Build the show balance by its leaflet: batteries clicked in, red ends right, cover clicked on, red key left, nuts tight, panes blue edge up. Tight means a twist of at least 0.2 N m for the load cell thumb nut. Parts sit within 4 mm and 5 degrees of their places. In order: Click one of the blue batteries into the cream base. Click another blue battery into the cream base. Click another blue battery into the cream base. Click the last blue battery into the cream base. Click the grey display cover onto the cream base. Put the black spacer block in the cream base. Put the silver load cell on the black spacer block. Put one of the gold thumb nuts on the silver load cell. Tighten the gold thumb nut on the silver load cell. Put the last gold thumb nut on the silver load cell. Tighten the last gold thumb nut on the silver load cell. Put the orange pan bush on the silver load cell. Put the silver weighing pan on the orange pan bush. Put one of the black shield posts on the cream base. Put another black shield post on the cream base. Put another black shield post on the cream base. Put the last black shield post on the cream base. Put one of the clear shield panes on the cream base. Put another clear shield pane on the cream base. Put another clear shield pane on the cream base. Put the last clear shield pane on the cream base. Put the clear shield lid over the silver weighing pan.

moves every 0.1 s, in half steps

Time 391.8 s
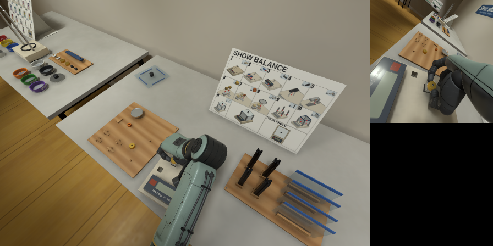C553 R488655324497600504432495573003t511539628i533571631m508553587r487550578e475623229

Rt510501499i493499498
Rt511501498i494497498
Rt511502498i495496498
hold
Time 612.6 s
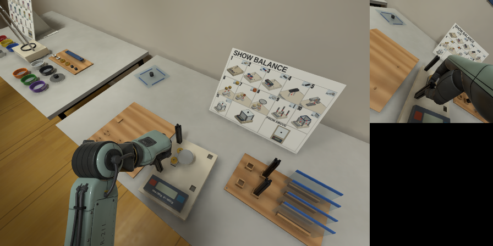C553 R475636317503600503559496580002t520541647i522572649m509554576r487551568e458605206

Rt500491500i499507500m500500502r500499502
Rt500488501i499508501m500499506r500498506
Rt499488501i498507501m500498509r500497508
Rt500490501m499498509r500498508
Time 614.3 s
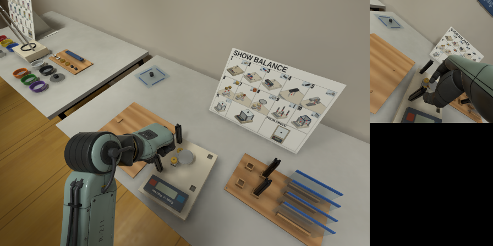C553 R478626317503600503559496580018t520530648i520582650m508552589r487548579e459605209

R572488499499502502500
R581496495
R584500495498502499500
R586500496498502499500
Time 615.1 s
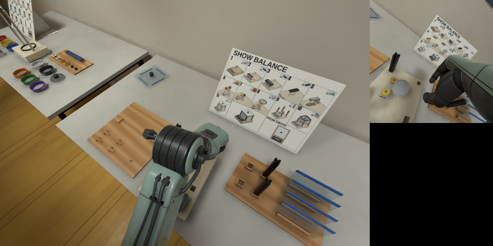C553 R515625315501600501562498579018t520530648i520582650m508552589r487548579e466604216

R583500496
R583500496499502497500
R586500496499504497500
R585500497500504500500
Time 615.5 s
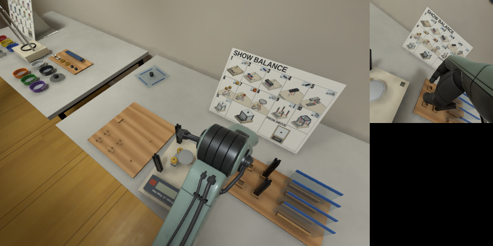C553 R534625314501600501563499578018t520530648i520582650m508552589r487548579e473602221

R583500496
R583500496
R584498495500502500500
R583498493498504499500
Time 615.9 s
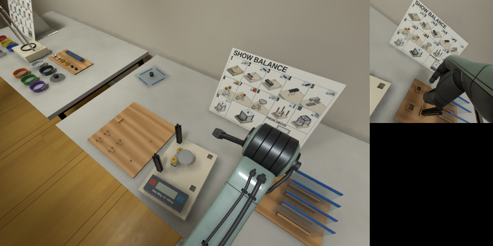C553 R553625313500600500564500577018t520530648i520582650m508552589r487548579e483599226

R584500495
R585500497
R572502499501502498500
R554506497
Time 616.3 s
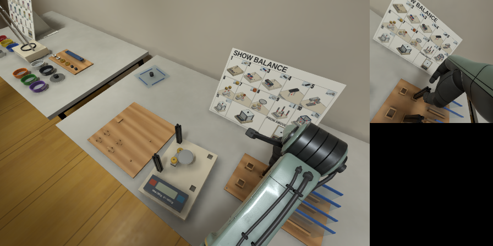C553 R570626312500600500565500576018t520530648i520582650m508552589r487548579e493594230

R530514498500502500500
R512518500
R502514501
hold
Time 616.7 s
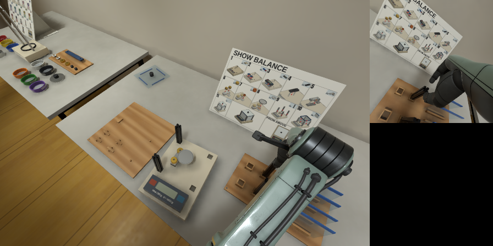C553 R573629312500600500566500575018t520530648i520582650m508552589r487548579e495593231

R498502499
hold
hold
R500502500
R500508500
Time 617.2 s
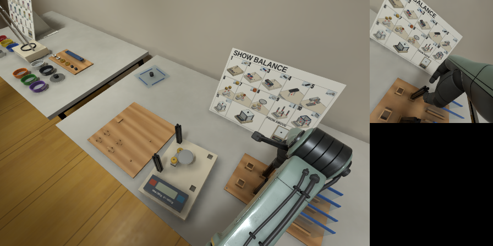C553 R573629312500600500566500575018t520530648i520582650m508552589r487548579e495593230

R500512500
R499516502501500498500
R499520502
R500524500
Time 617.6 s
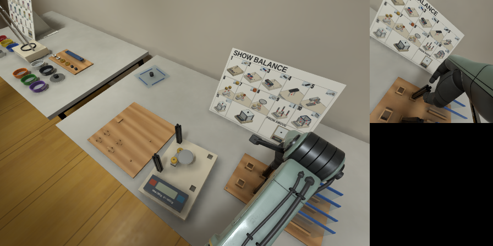C553 R573633312501600500566499575018t520530648i520582650m508552589r487548579e494594230

R500524500
R500520500
R500514500
R500510500
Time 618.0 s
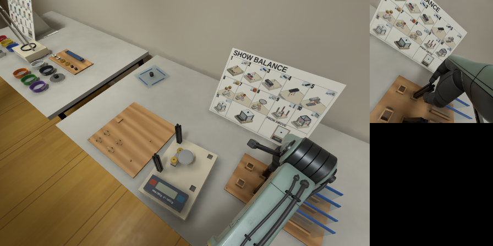C553 R573637312501600500566499575018t520530648i520582650m508552589r487548579e493594229

R500506500
hold
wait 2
Rt500502500i500497500
Rt500504500i501495500
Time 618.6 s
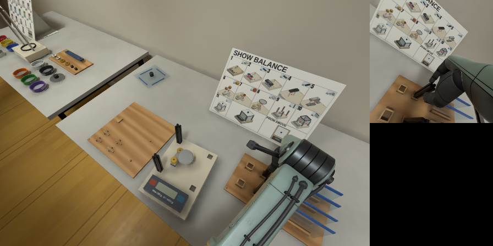C553 R573638312501600500566499575018t520530648i520582650m508552589r487548579e493594229

hold
Rt500504500i501495500
Rt500503500i500495500
Rt500503500
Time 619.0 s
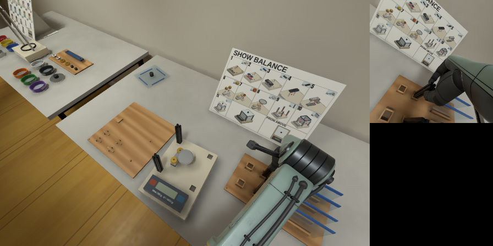C553 R573638312501600500566499575010t520535648i521575650m508552589r487548579e493594229

Rt499503500i500495500
Rt499504500i500495500
Rt500504500i501495500
Rt500502499i500497499
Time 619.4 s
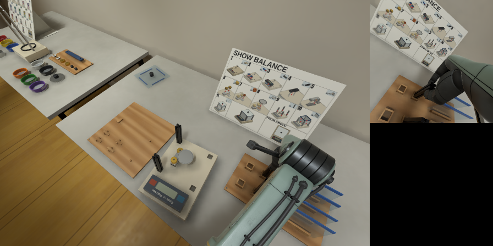C553 R573638312501600500566499575005t519538649i521572651m508553589r487548579e493594229

Rt501507498i501493497m500500497r500501498
Rt501512496i502489495m500500496r500500496
Rt501510497i501491497
Rt500509498i501492498m500500496r500500497
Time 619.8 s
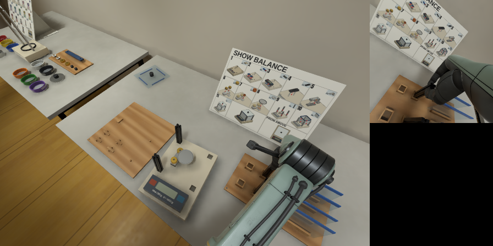C553 R573638312501600500566499575001t520541648i522568649m508553586r487548576e493594229

Rt501508498m500500496r500500497
Rm500500496r500500497
Rt501510498i502490497m500500496r500501497
Rm500500496r500501497
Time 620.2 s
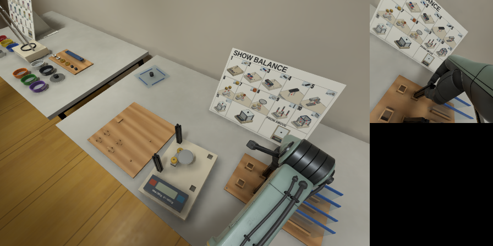C553 R573638312501600500566499575001t520541648i522568649m508553581r487549572e493594229

Rt501511497i502490497r500501497
R500498500i501489496m500500497r500501497
R500494500m500501497
R500490500
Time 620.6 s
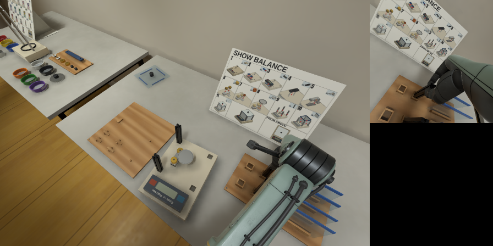C553 R573638312501600500566499575001t520541648i522568650m508553577r487550569e493594229

R500484500r500502499
R500480500
R500478500
R500478500
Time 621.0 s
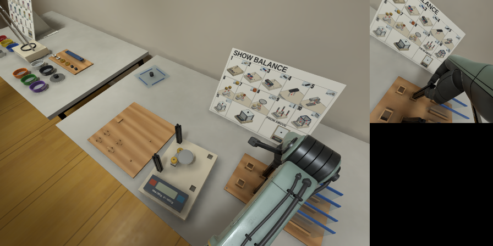C553 R573634312501600500566499575001t520541648i522568650m508554576r487552568e494594230

R500476500
R500476500
R500476500
R498480499
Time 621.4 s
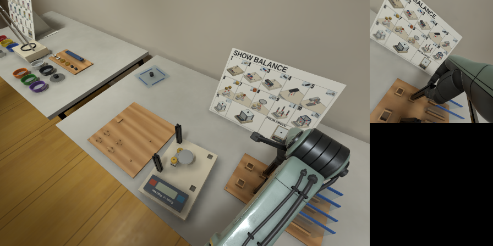C553 R573629312501600500566499575001t520541648i522568650m508554576r487552568e495593230

R500480500
R500484500
R500492500
hold
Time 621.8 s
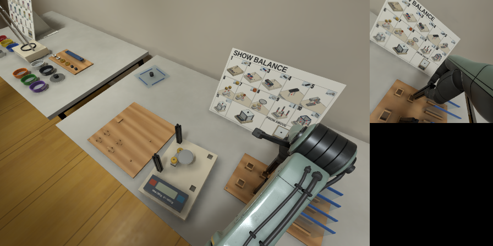C553 R573626312501600500566499575001t520541648i522568650m508554576r487552568e495593231

hold
R492500502500498500500
R482500505
R470500509500498500500
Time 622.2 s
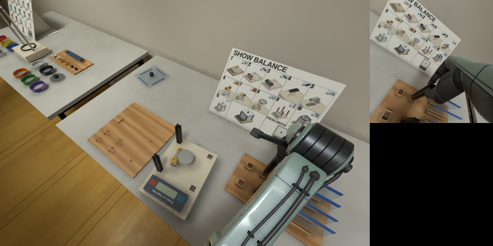C553 R571626313501600500565499576001t520541648i522568650m508554576r487552568e494593231

R461498513500498500500
R451498516500496500500
R445500519500496500500
R440500519500496500500
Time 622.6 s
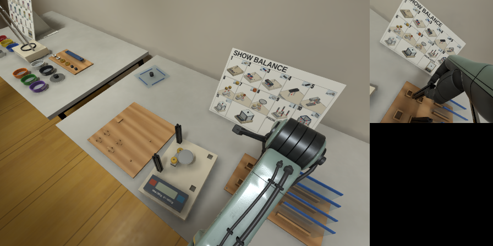C553 R561626316501600500563499577001t519541648i522568650m508554576r487552568e489595230

R440498519500496500500
R440500519500496500500
R442500520498494499500
R441500522
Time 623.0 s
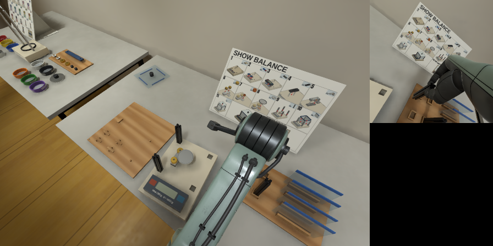C553 R547625321502600500560499580001t519541648i522568650m508554576r487552568e483597229

R441500522500496500500
R443498523
R443498523
R441500522
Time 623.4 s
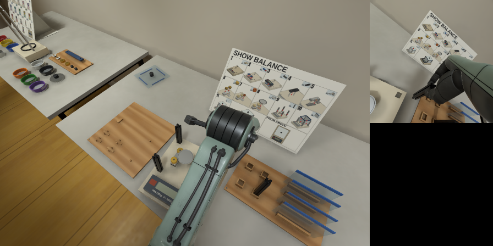C553 R536625325503600500559498581001t519541648i522568650m508554576r487552568e478598229

R444502521
R453504518
R466506512
R481512507
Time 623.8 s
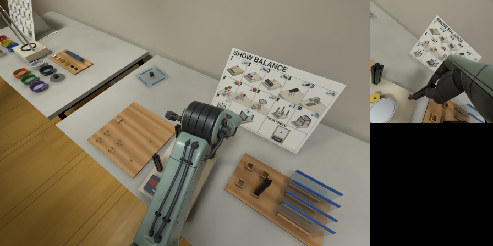C553 R525626329503600500559498581000t520542648i522566649m508554576r487552568e474599230

R493514503t502510497
R499510502
hold
hold
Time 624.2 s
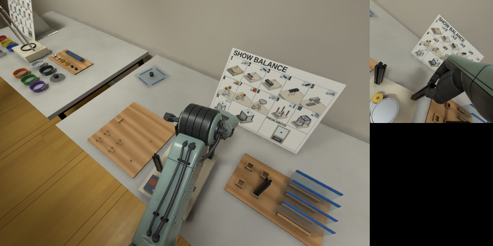C553 R523629330502600500559499581000t520542648i522566649m508554576r487552568e473599229

hold
R500500500
R499502502
R498504503
hold
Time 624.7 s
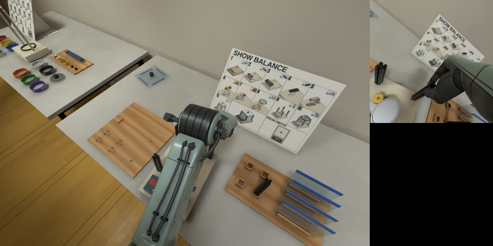C553 R523629330502600500559499581000t520542648i522566649m508554576r487552568e473599229

R499504502
R500504500
hold
hold
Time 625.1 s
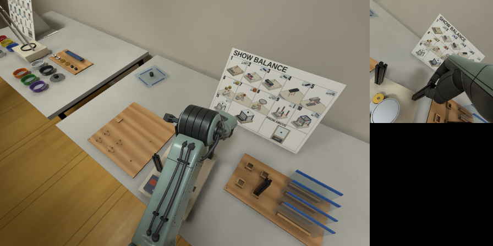C553 R523630331502600500559499581000t520542648i522566649m508554576r487552568e473599229

hold
R500500500
hold
R500502500
hold
R500502500
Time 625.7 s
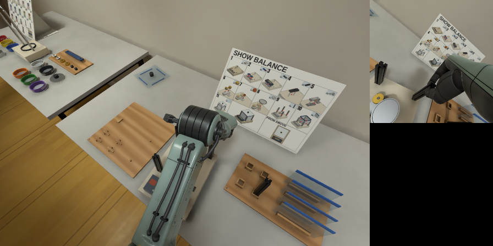C553 R523630331502600500559499581000t520542648i522566649m508554576r487552568e473599229

hold
R500502500
R500502500
R500502500
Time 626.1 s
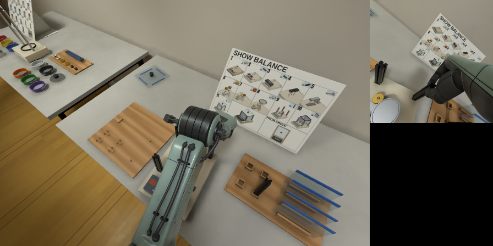C553 R523631331502600500559499581000t520542648i522566649m508554576r487552568e473599229

R500502500
R501502498
R499504497
R500506500
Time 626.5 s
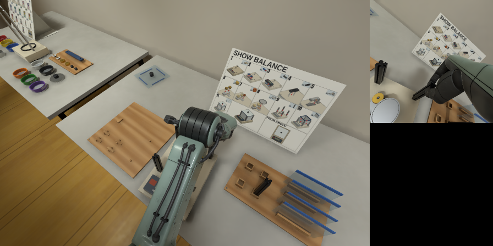C553 R523632330502600500559499581000t520542648i522566649m508554576r487552568e473600229

R500506500
R500506500
R500508500
R500508500
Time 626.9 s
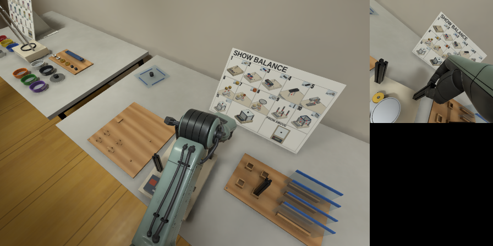C553 R523633331502600500559499581000t519542648i522566649m508554576r487552568e473600228

R500506500
R500506500t503511497i501491497
R500506500
R501506498
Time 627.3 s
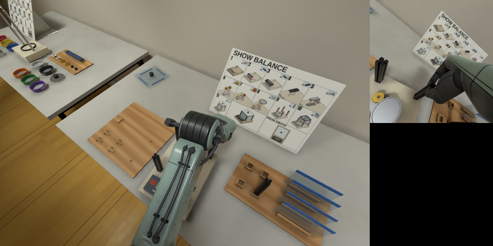C553 R523635331502600500559498581000t519542648i522566649m508554576r487552568e473600228

hold
R500504500
R500502500
R500504500
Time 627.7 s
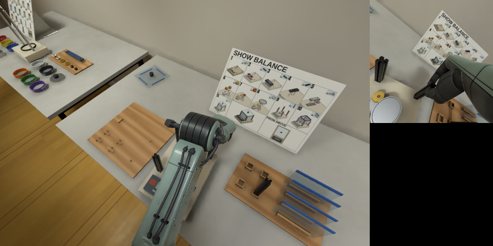C553 R523635330502600500559499581000t519542648i522566649m508554576r487552568e473600228

R500504500
R500504500
hold
R500500500
hold
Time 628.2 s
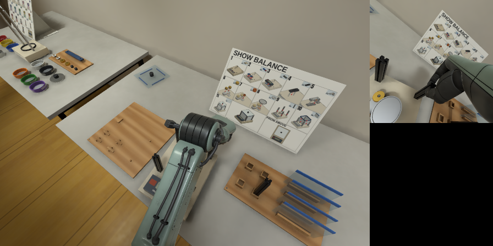C553 R523636330502600500559499581000t519542648i522566649m508554576r487552568e473600228

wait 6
R500502500
hold
R500504500
hold
R500506500
hold
R500508500
R500510500
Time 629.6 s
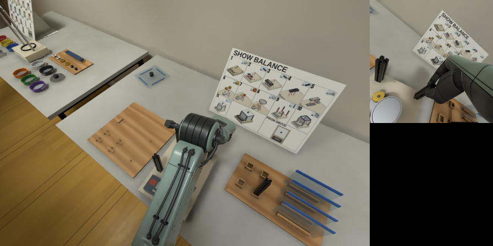C553 R523636330502600501559498581000t519542648i522566649m508554576r487552568e473600228

R500500500500500500500t504511497
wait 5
Rt504511497i501492498
Rt502505499i501496499
Rt500499500i500500499
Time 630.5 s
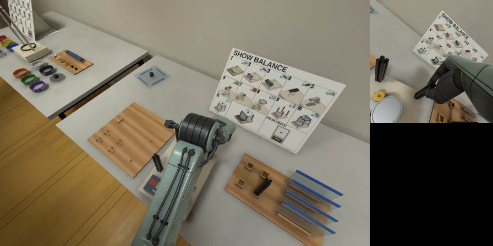C553 R523635330502600500559498581001t520540649i522567650m508554576r487552568e472600228

Ri500501500
hold
Rt501500500i500501500
Rt500499500i499502500
Rt500495500i499508500m500500502r500499502
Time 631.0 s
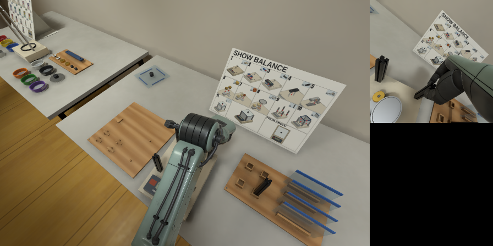C553 R523636330502600500559498581004t520538649i522569650m508554576r487552568e472600228

Rt500491499i498512500r500498506
Rt500491499i498511500m500499508r500497508
Rt500496500m500499505r500498508
R500500500m500499508r500499506
